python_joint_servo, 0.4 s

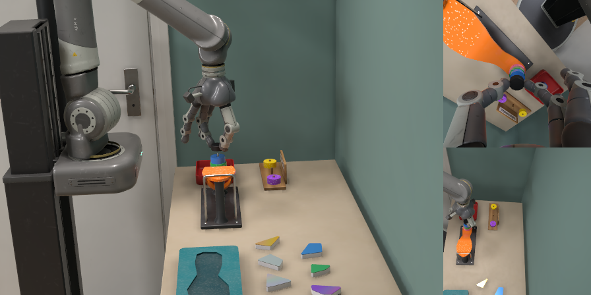R joints 15 -10 12 135 -15 64 -152, 377 -8 156, 0 0 -100, -66 75 0, 28, tips 0 -27 175, 30 94 176, 0 24 178, -30 95 176. Torso joints 656. Camera 374 -1842 755, 1 95 -32, 100 -2 -4
arm.servo_j([0.257, -0.170, 0.213, 2.360, -0.258, 1.112, -2.661])
arm.gripper.move(0.028)
arm.move_thumb(0.000, -0.027, 0.175)
arm.move_index(0.030, 0.094, 0.176)
arm.move_middle(0.000, 0.024, 0.178)
arm.move_ring(-0.030, 0.095, 0.176)
torso.move(0.656)

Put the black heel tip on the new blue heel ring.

arm.servo_j([0.255, -0.167, 0.212, 2.365, -0.256, 1.102, -2.665])
arm.gripper.move(0.013)
arm.move_thumb(0.000, -0.022, 0.174)
arm.move_middle(0.000, 0.015, 0.175)
arm.move_ring(-0.030, 0.095, 0.177)
